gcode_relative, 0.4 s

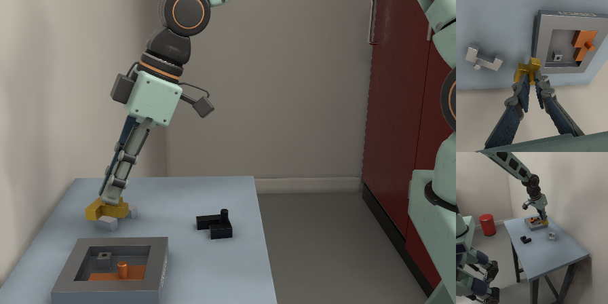R 563 7 105, 38 19 -90, -44 90 1, 12. Camera 314 691 408, 10 -94 -33, -99 -11 0

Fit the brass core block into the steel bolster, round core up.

G91 G1 X-8.0 Y61.6 Z1.1 A0.2 B0.0 C10.2 S0.3
